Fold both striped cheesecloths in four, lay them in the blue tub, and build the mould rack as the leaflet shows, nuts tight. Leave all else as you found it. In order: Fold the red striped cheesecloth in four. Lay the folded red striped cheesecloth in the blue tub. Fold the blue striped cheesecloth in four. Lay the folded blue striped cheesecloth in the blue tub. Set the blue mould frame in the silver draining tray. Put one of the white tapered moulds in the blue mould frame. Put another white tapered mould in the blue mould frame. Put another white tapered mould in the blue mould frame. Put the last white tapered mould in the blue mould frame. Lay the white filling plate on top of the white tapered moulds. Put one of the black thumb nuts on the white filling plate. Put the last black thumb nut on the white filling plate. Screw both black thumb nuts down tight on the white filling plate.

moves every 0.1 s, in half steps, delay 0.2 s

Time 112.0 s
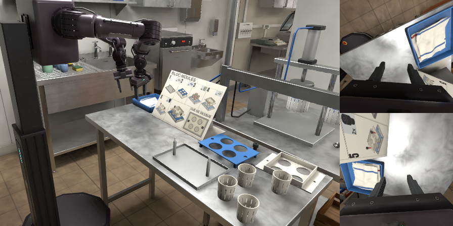C523 R463630611500599517443514419064e480530534 L437630637517598493597484517059e364539676

R469494429494482498500 L460496455505534504500
R469496429492480499500 L459496457505534504500
R471496429494482500500e499488465 L459494457505534504500
R469496429494482498500 L457496456505536504500
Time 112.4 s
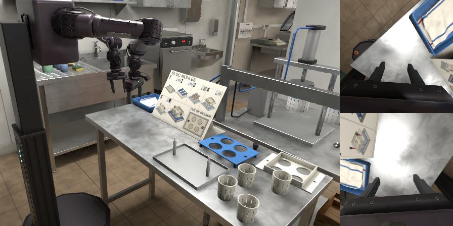C523 R456629595500599513455511411090e481528524 L429630628512599494599487490059e365537675

R469494429494480498500 L457496458505536504500
R471496428494480500500 L457496458505534504500
R472496426492482499500 L457496456505534504500
R471496428493482497500 L457496456505534504500
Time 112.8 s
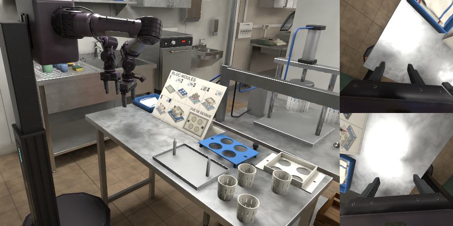C523 R450628580499600508469507405090e480526515 L420629618508600495593491463059e368536674

R470494431494482498500 L459496457505534504500e537482479
R472494437494484500500 L459496459505534504500e543470474
R477496445496486500500 L460496462505532504500e539478473
R482496460496490498500 L466496467505526504500
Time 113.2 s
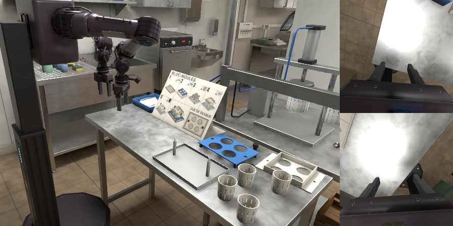C523 R444627564500600503483503401090e479526505 L411628609504600497580495440059e374534670

R487496473496494498500e496494490 L473498476503520503500e524492484
R492498488498496499500 L485498489501512503500e515486491
L494500500500504500500
L497500501
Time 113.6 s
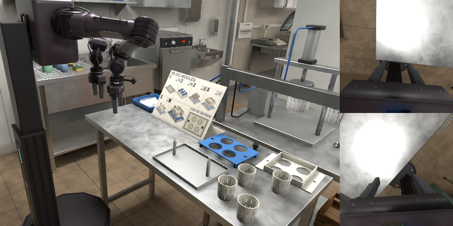C523 R440627554500600500491500400090e477526498 L404628601500600500566500425059e382531665

hold
hold
hold
B500498500
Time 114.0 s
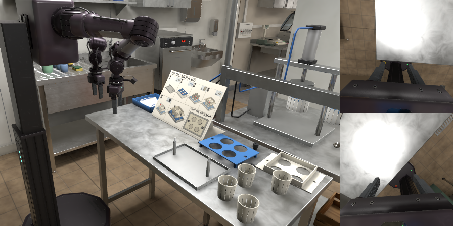C523 R440627554500600500492500400090e477526498 L404628601500600500565500424059e383530665

B500495500
B501491500
B502486500
B502480500
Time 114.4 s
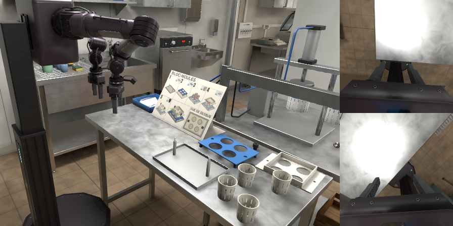C523 R441627553500600500492500400090e477526497 L404628601500600500565500424059e383530664

B502476500
B503472500
B504467500
B504463500
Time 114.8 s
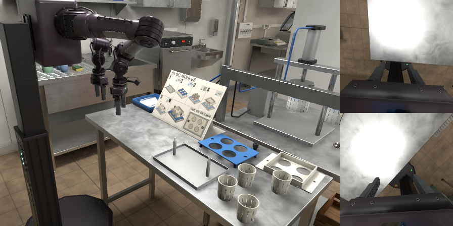C523 R446627548500600500492500400090e483526492 L410628595500600500565500424059e389530658

B504459500
B504456500
B505452500
B505449500
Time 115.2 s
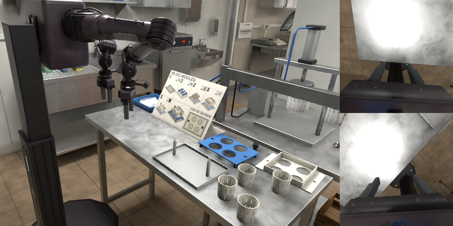C523 R458627537500600500492500400090e495526481 L422628584500600500565500424059e401530647

B505447500
B505445500
B506443500
B506441500
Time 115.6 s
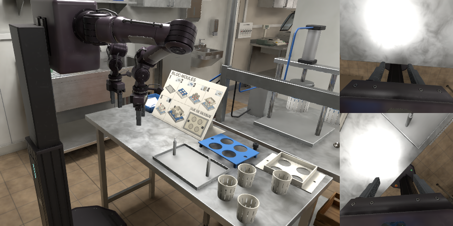C523 R474627521500600500492500400090e511526465 L438628568500600500565500424059e417530632

B506440500
B506439500
B507438500
B507438500
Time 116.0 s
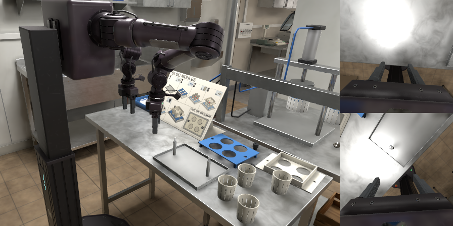C523 R493627503500600500492500400090e530526447 L456628550500600500565500424059e435530613

B506439501
B506440501
B506442500
B506443500
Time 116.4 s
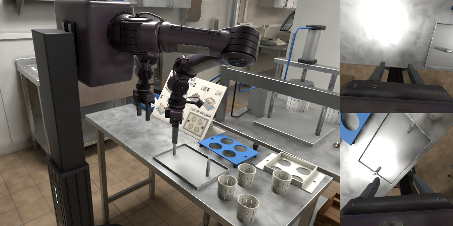C523 R513627484500600500492500400090e550526428 L477628531500600500565500424059e455530594

B505445500
B505447500
B505450500
B505453500
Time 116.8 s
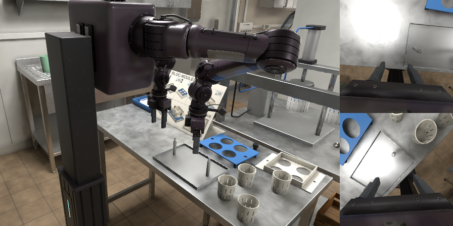C523 R531627466500600500492500400090e568526411 L495628513500600500565500424059e473530577

B504456500
B504460500
B504464500
B503468500
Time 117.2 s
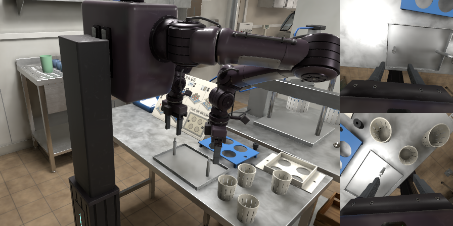C523 R547627451500600500492500400090e583526396 L510628498500600500565500424059e489530562

B503472500
B502477500
B502482500
B501486500
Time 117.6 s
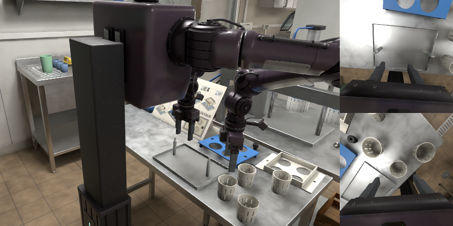C523 R557627441500600500492500400090e594526386 L521628488500600500565500424059e499530552

B501491500
hold
hold
hold
